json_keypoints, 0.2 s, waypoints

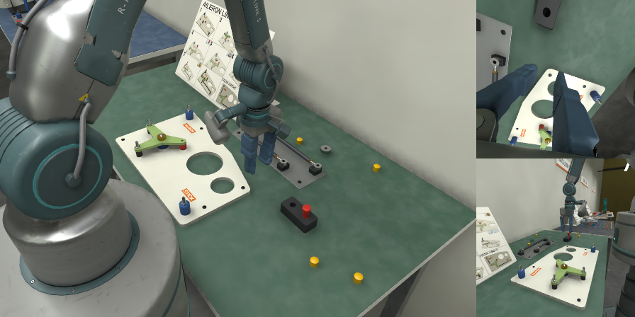R 441 84 105, -4 1 -100, -100 -2 4, 33. Base. Camera 2 -430 684, 47 61 -64, 79 -62 -1
{"arm": {"points": [445.6, 82.1, 224.6, 467.5, 84.1, 103.7, 414.8, 82.9, 105.7]}, "base": [0.0, 0.0, 0.000]}

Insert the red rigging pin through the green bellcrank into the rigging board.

{"arm": {"points": [455.7, 29.3, 225.5, 479.9, 28.6, 105.1, 427.4, 29.3, 106.0]}}
